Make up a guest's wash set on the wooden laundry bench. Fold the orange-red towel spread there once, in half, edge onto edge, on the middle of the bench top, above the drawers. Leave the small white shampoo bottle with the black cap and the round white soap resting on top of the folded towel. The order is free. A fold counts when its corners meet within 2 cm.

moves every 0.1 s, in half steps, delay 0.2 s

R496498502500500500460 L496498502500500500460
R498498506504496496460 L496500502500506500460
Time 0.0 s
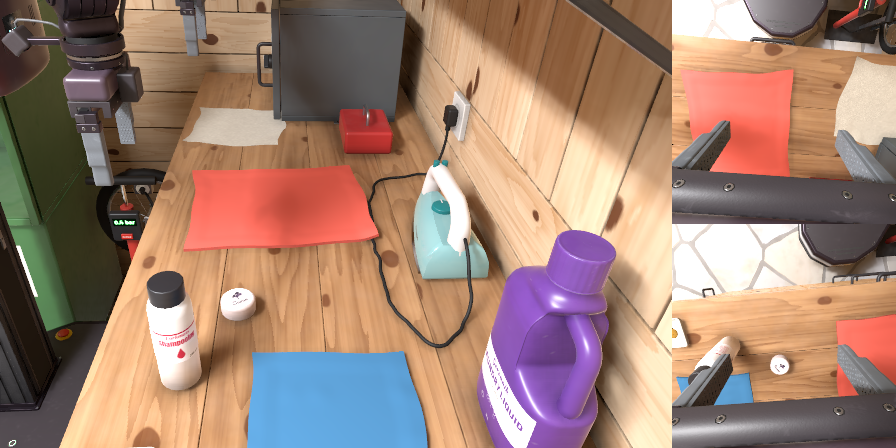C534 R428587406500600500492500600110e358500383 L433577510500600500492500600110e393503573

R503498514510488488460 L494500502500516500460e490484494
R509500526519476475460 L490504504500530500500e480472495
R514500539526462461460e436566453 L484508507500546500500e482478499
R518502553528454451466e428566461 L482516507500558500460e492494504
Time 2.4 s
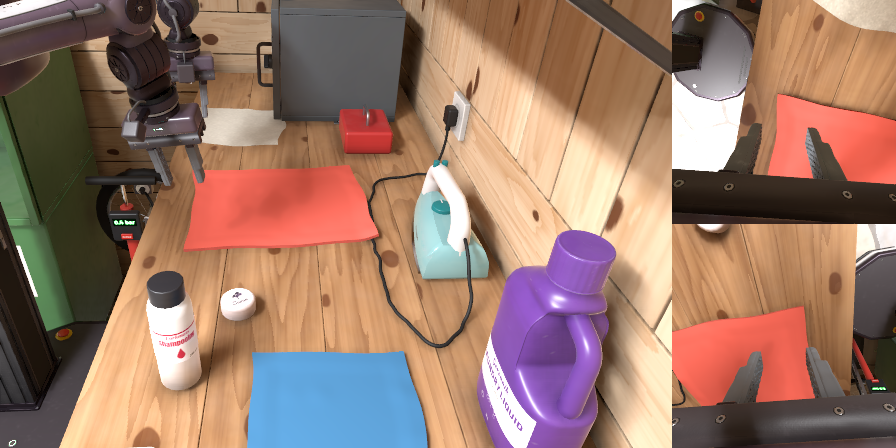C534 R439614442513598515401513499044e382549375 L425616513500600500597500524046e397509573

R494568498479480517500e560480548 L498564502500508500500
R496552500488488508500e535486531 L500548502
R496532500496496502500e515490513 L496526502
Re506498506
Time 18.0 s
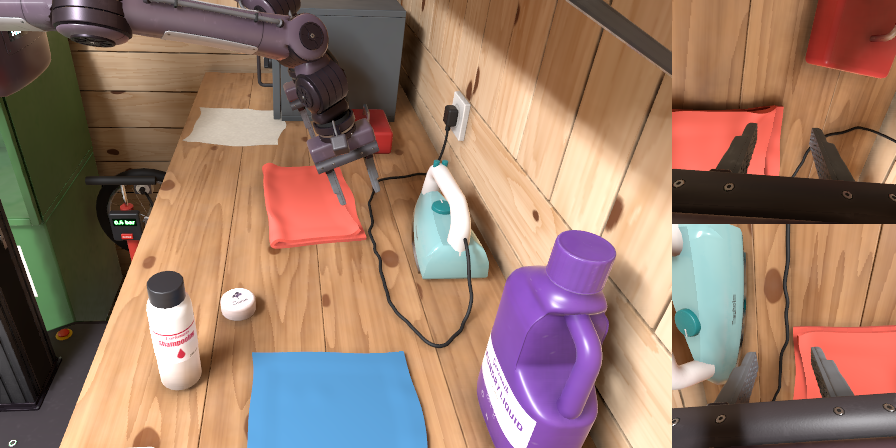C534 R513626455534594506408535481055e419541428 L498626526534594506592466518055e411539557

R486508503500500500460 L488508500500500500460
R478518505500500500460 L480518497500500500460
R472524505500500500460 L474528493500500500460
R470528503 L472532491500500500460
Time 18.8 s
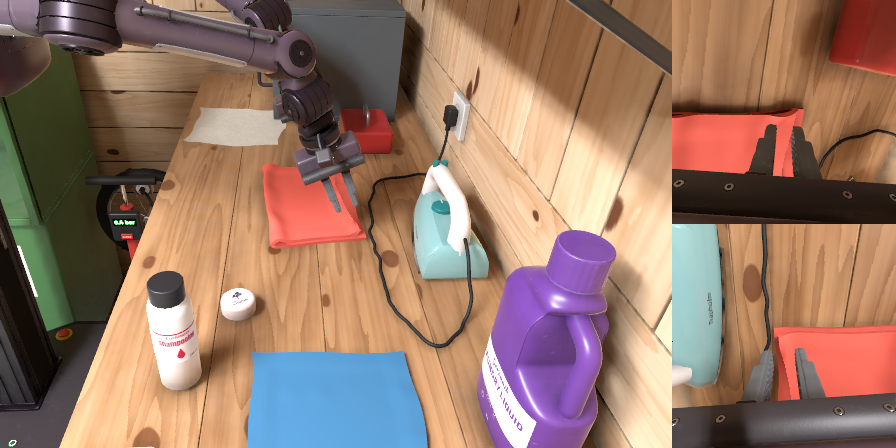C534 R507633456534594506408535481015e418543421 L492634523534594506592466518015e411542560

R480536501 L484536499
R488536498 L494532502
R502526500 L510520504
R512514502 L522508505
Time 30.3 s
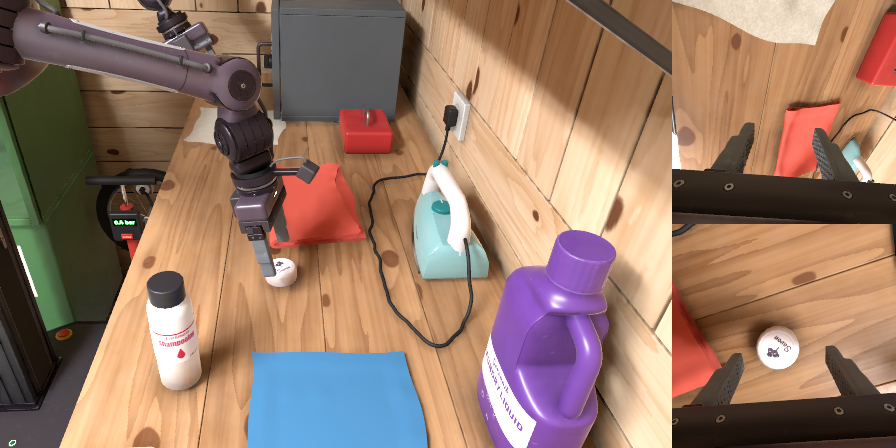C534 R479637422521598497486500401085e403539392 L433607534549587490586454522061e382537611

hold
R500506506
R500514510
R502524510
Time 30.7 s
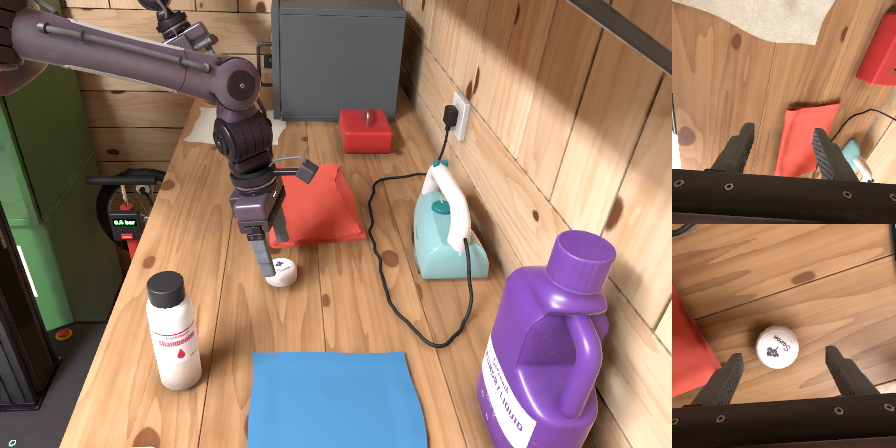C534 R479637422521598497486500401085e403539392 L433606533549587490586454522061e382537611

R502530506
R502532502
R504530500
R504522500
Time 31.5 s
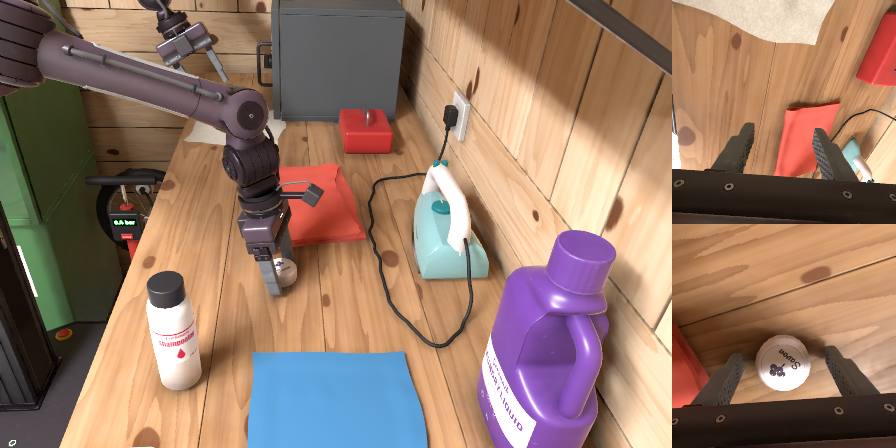C534 R481648423520598497486500401085e406545396 L433606533549587490586454522061e382537611

R498498500500500500460
R498498500500500500460
R496498500500500500460
R496498500500500500460
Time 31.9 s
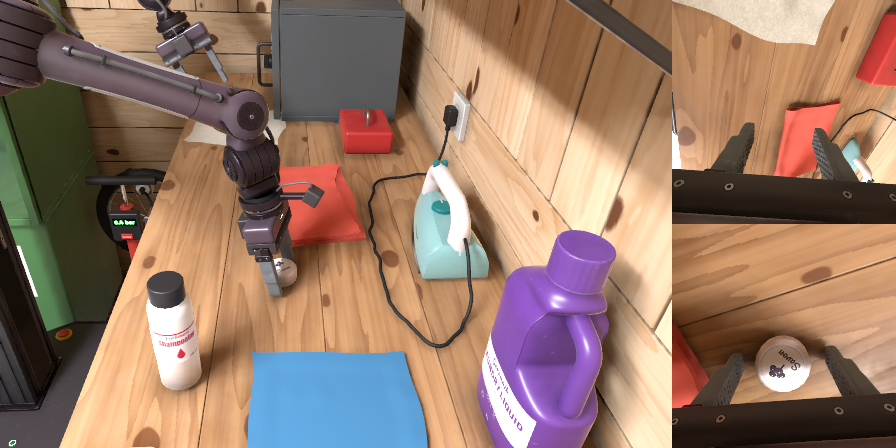C534 R481648423520598497487500401085e406545396 L433606533549587490586454522061e382537611

R498498502500500500460
R498498502500500500460
R498498500500500500490
R498498500500500498490
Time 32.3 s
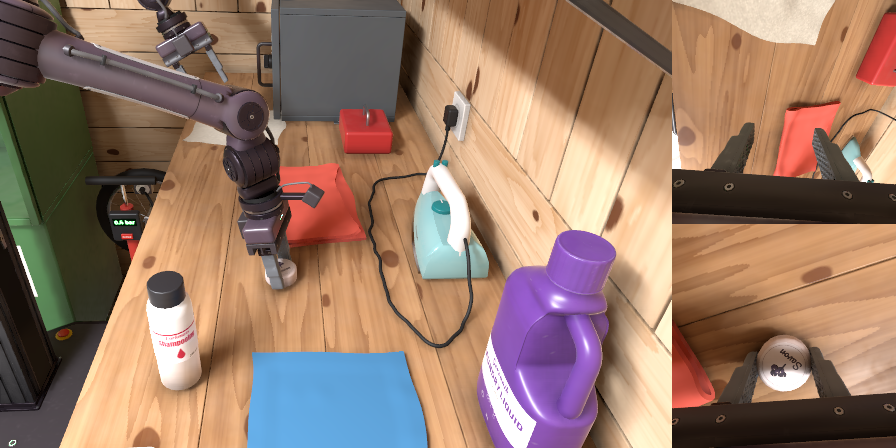C534 R481648423520598497487500401051e406545396 L433606533549587490586454522061e382537611

R496498500500500498490
hold
hold
R498498500
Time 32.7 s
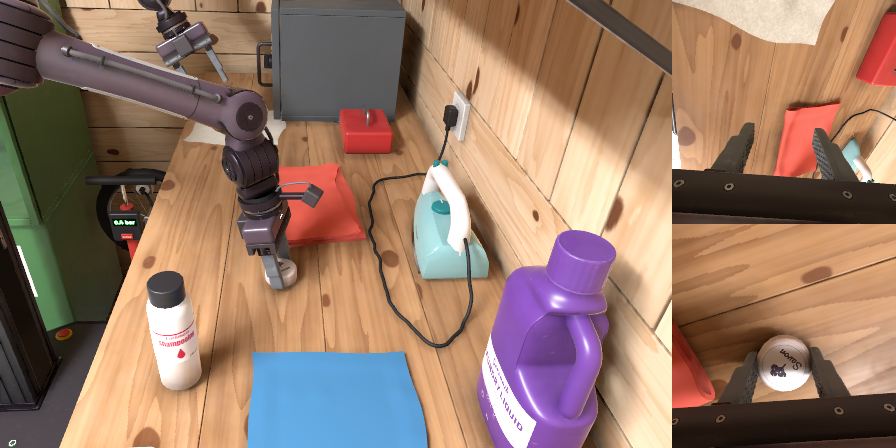C534 R481648423521598497487500401051e406545396 L433606533549587490586454522061e382537611

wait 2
R498488502
R498474502e504482508
R502456508e504476508
R509444518500498502500
R524448541500494502500
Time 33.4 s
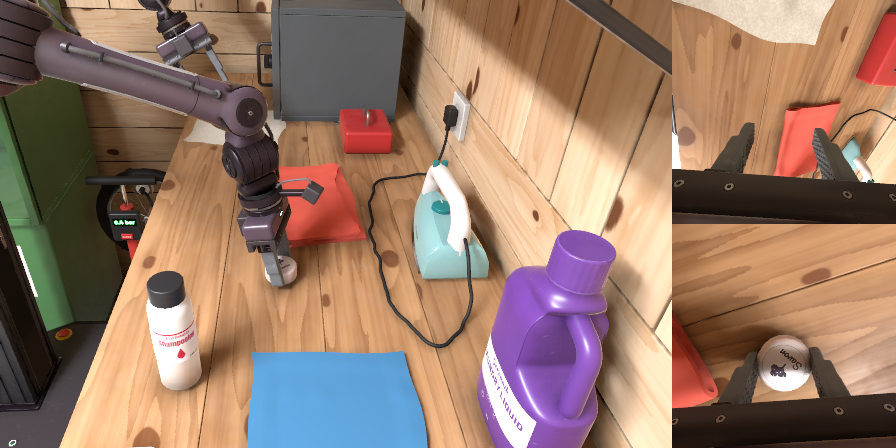C534 R481646423521598497487500401051e406543396 L433607533549587490586454522061e382537611

R543458564500490500500
R553468580498488500500
R560478588498486500500
R562488592500486500500
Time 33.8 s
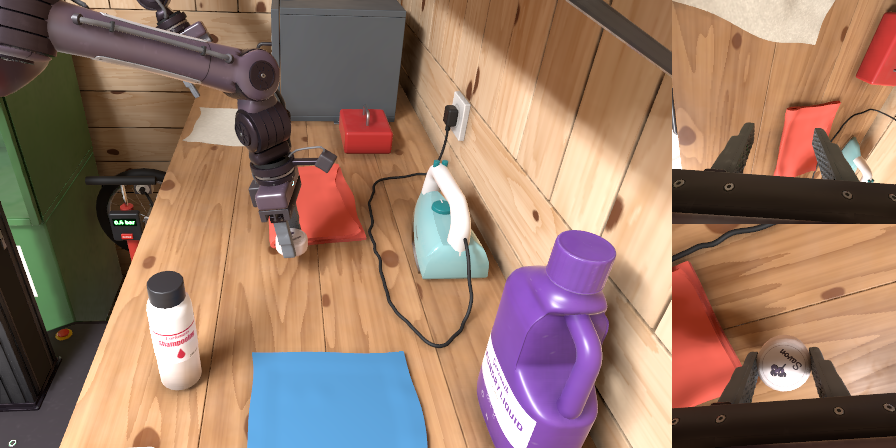C534 R486635432520598499491500400051e410539402 L433606533549587490586454522061e382537611

R560498590500484498500
R549518576500484498500
R536534561500484498500
R521542535500486498500
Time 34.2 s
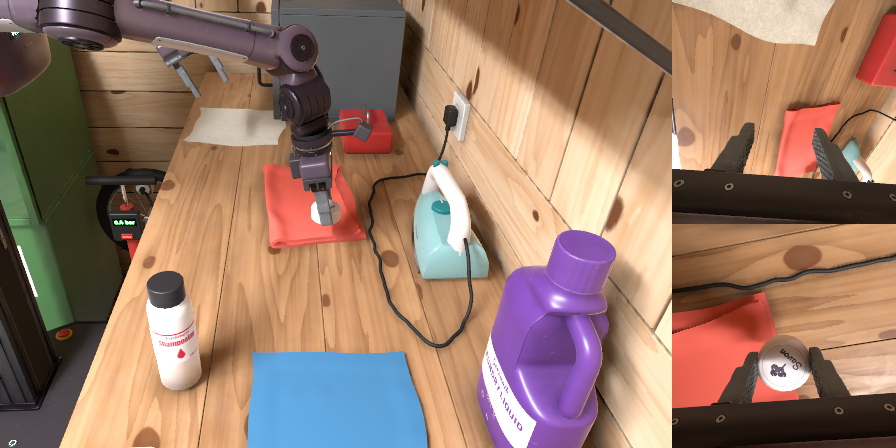C534 R500633451520598500502500400051e419542426 L433607534549587490586454522061e382537611

R509542514500492498500
R498532502
R494520496
R492512494
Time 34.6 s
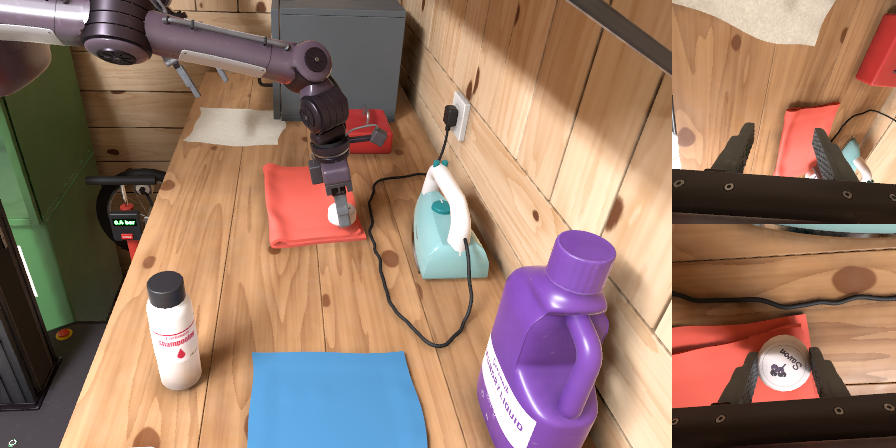C534 R507642461519598502512500401051e420554446 L433607534549587490586454522061e382537611

R492506496
hold
hold
hold
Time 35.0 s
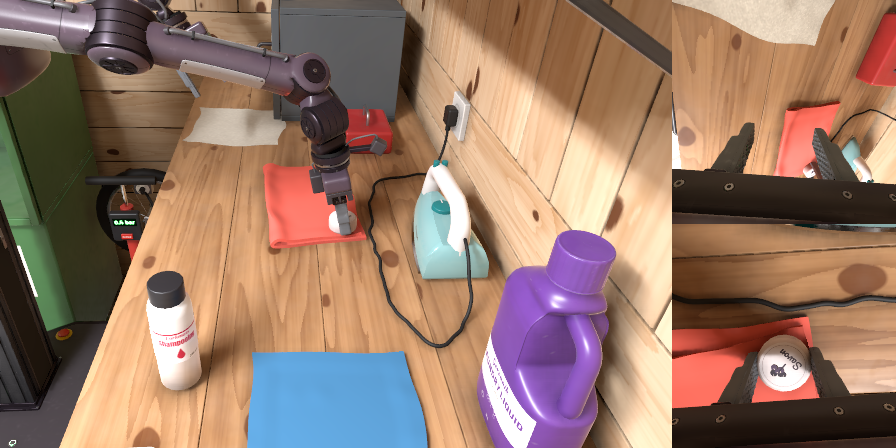C534 R507646461520598502512500401051e419557448 L433606534549587490586454522061e382537611

hold
R490500498502500500523
hold
R492498498
hold
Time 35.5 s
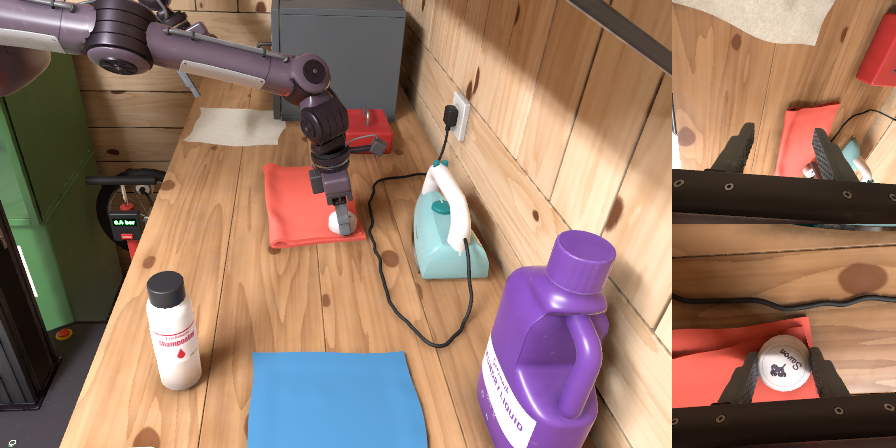C534 R507646461520598502512500401051e419557447 L433606534549587490586454522061e382537611

hold
hold
R490496496
R488486496
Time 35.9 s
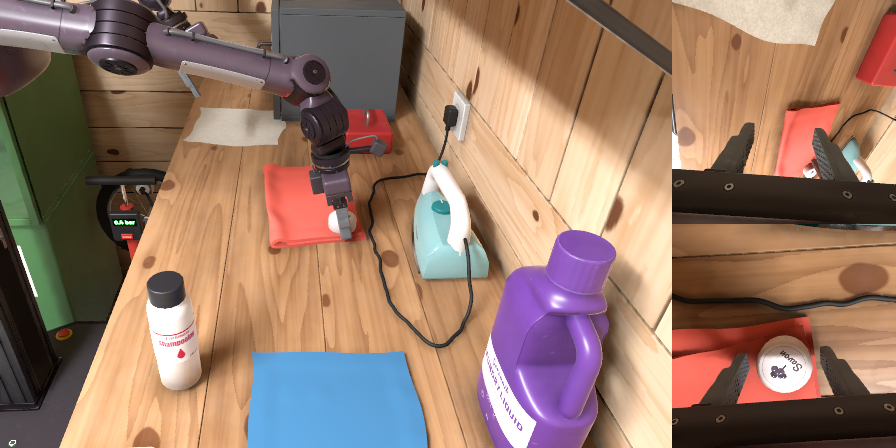C534 R507646461520598503512500401074e419557448 L433607534549587490586454522061e382537611

R488472496
R484456495
R480450495
R484454497
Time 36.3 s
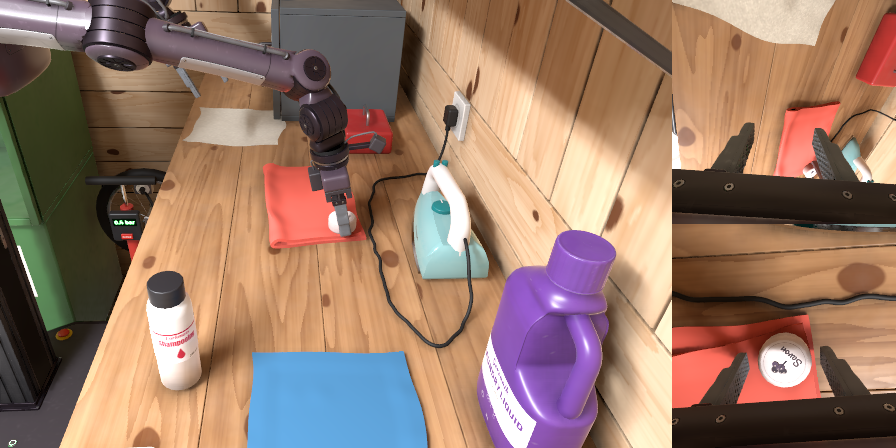C534 R507643461520598503512500401074e420554444 L433606534549587490586454522061e382537611

R486466497500500500516
R486468489500502498500
R483464481500502496500
R472448463500504494500
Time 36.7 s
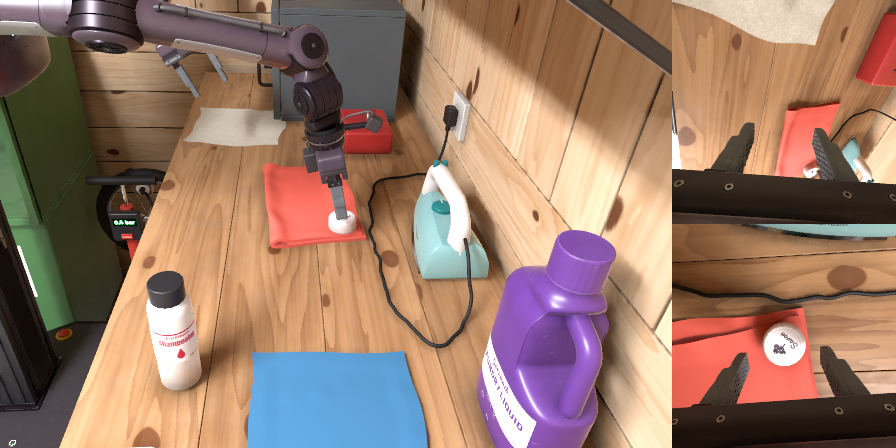C534 R504634460520598503512500401074e420545436 L433606534549587490586454522061e382537611

R460428448500506492500e472444409
R449422434500506490500
R445428426500506490500
R443436420500506490500
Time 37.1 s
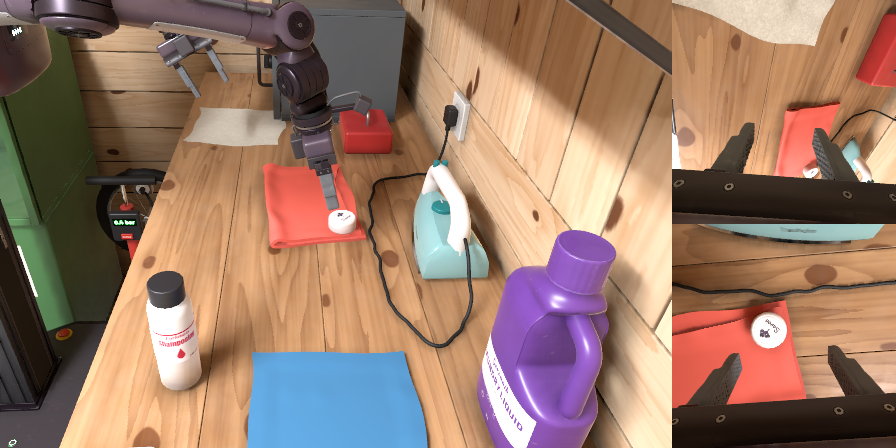C534 R499622453525597502509499400090e416535419 L434607534549587490586454522061e382537611

R441444418500506492500
R439454416502504492500
R434460413502504492500
R432468409500506490500
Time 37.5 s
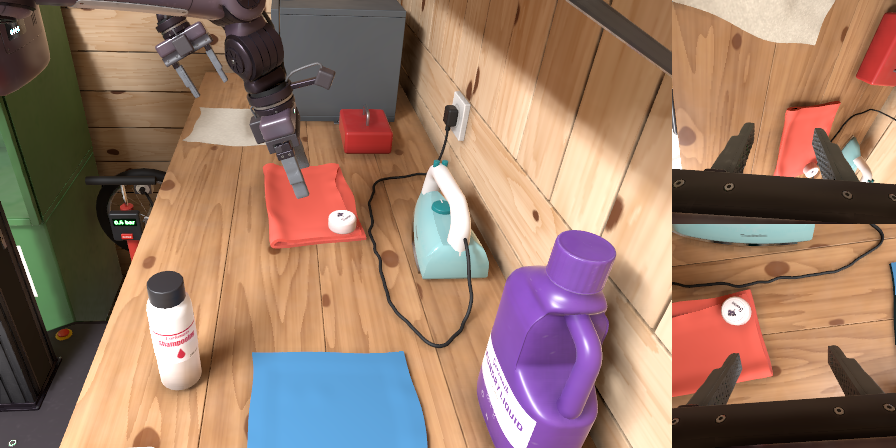C534 R487608435533594500504499400090e403528395 L433606533549587490586454522061e382537611

R432474409500506490500
R432482409500506492500
R432488407500506492500
R432494407502504492500
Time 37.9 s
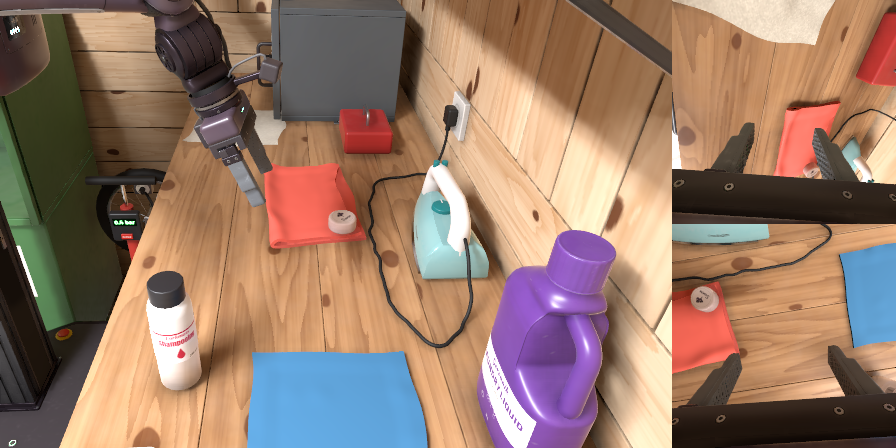C534 R473601415541591499500499400090e382532377 L433606533549587490586454522061e382537611

R432500409502504492500
R432506409500506492500
R432508409500504494500e408572494
R432512415500502496500e414564501
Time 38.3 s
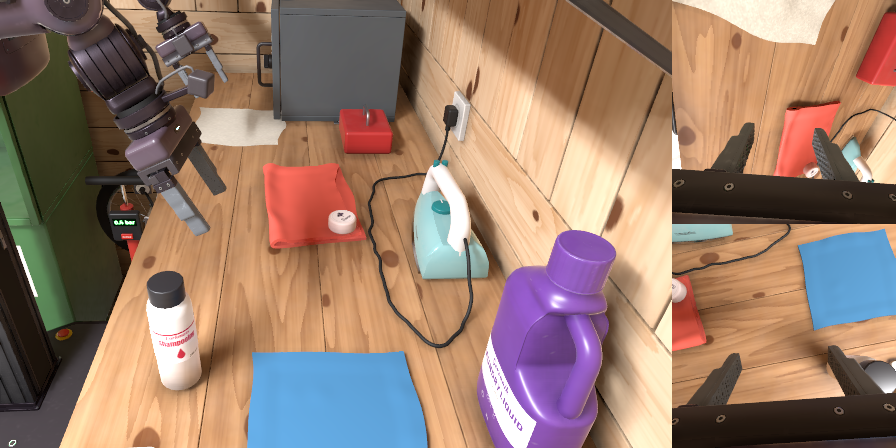C534 R458600394546589499497500400090e359544366 L433606533549587490586454522061e382537611

R439512422500502496500e428536507
R452510440e448512506
R470504463e470498503
R485500483
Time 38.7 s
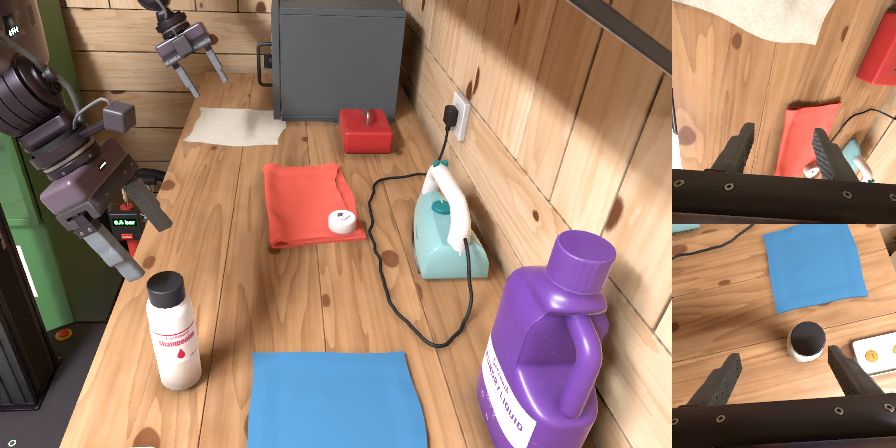C534 R444602375550586498494501400090e338558366 L433606533549587490586454521061e382537611

hold
hold
hold
R506506502
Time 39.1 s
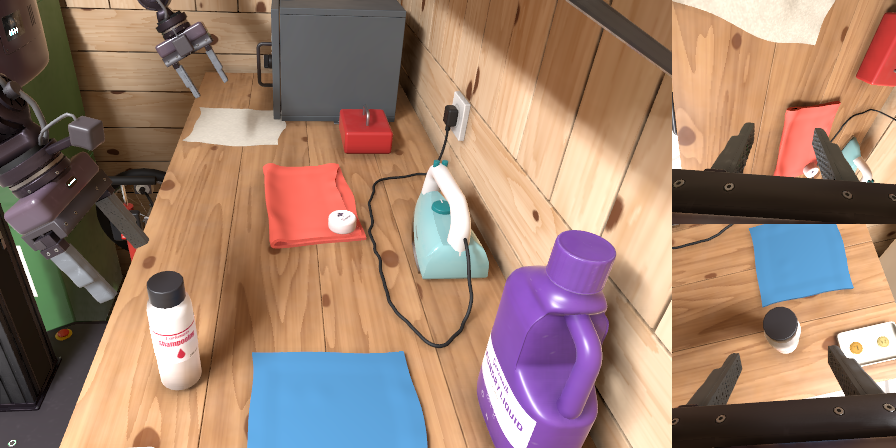C534 R440603369550586498494501400090e334558367 L433606533549587490586454522061e382537611

R516518501
R526532499498502500500
R532544499
R532550499
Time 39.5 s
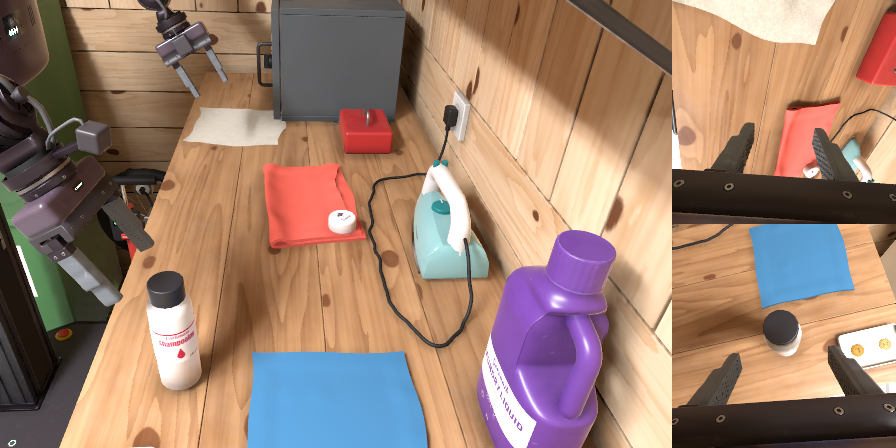C534 R442605369550586497494500400090e335557366 L433606533549587490586454522061e382537611

R528550499500500500500
R526550501
R524548501
R520536499
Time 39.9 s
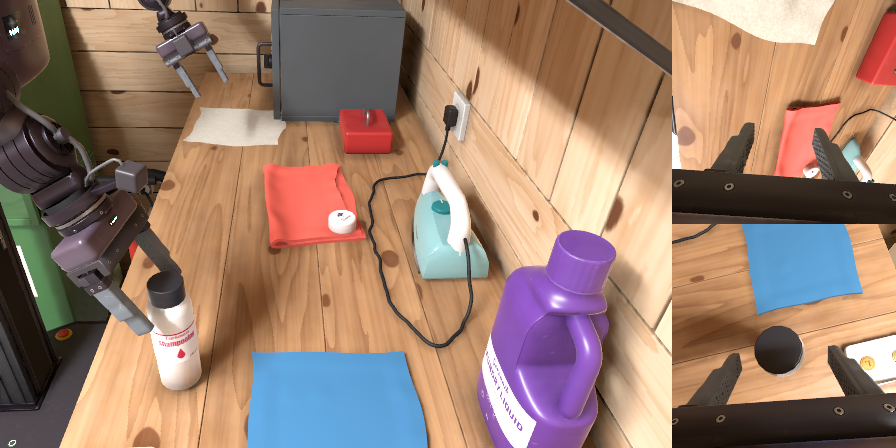C534 R450616368550587496493500400090e341553365 L433606533549587490586454521061e382537611

R512522500
R504508502
R498500502
hold
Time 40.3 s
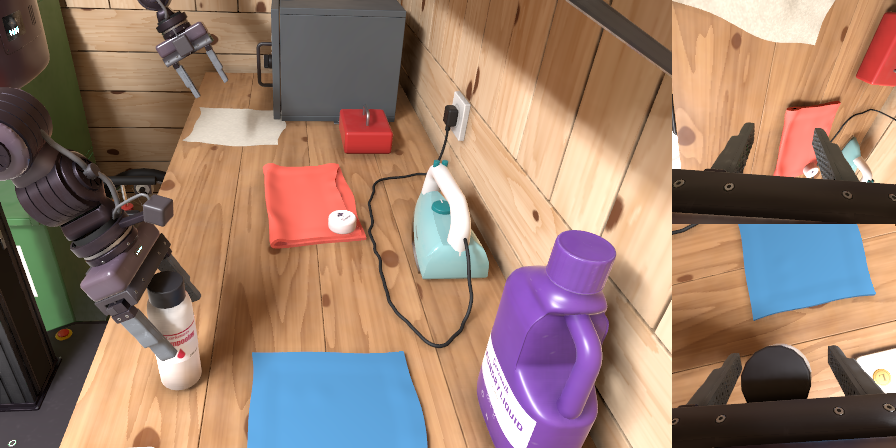C534 R455625368550587497493500400090e347551365 L433606533549587490586454522061e382537611

R496498502500500500460
R498498502500500500460
R498498502500500500460
R498498502500500500460
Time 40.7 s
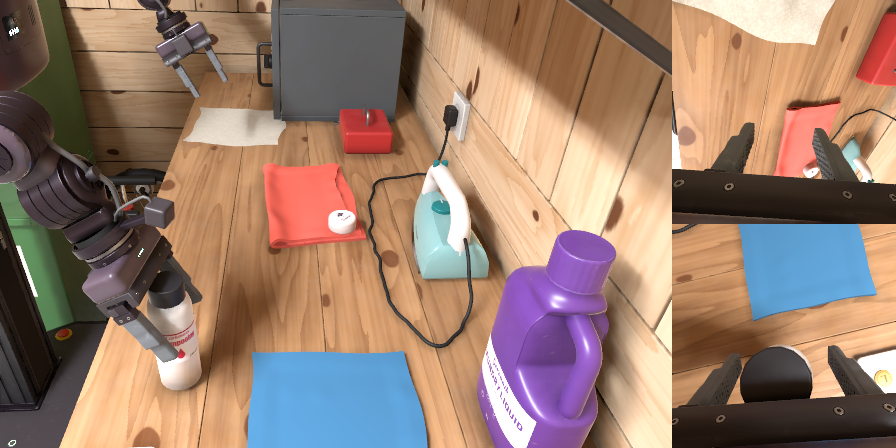C534 R455625368550587497493500400090e347551365 L433606533549587490586454522061e382537611

R498498502500500500460
R498496502500500500460
R498496500500500500490
R498496502500500498490
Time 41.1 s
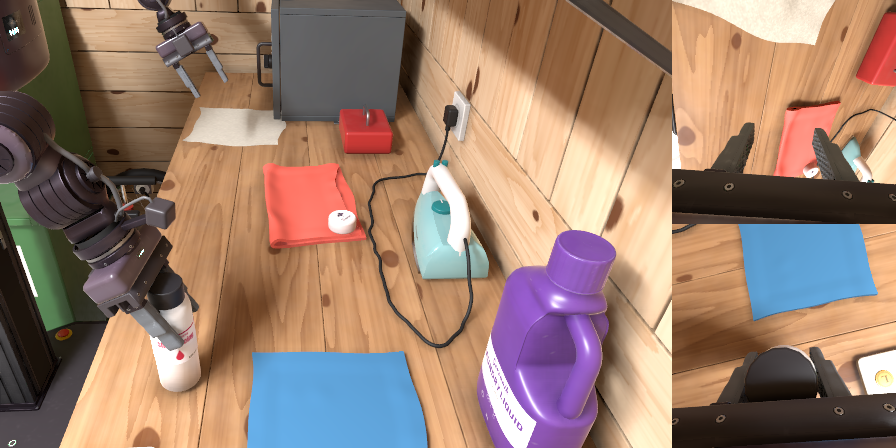C534 R455625368550587497493500400052e347551365 L433606533549587490586454522061e382537611

R496496502500500498490
hold
R498498502
hold
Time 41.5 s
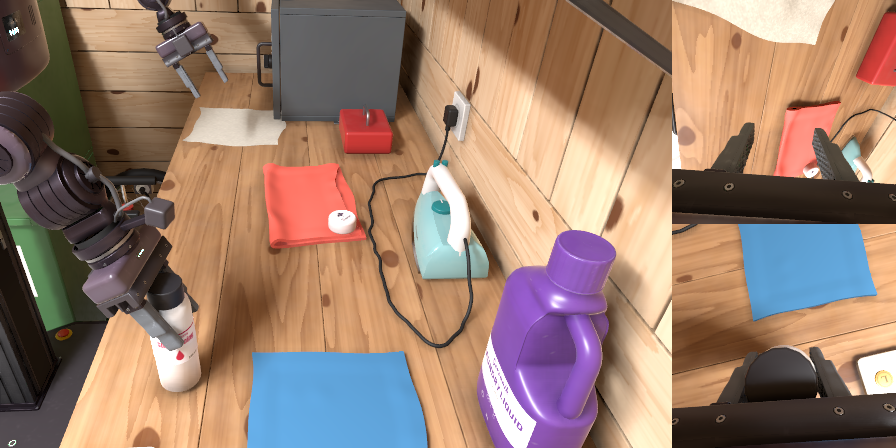C534 R455625368550587497493500400052e347551365 L433606533549587490586454521061e382537611

hold
R498498502500500500500
hold
hold
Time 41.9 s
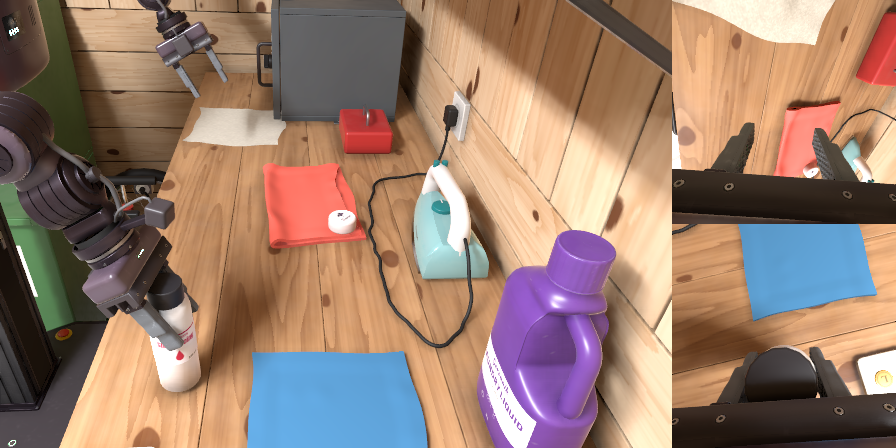C534 R455625368550587497493500400052e347551365 L433606533549587490586454522061e382537611

R496486502
R498474504
R500458510
R503448520
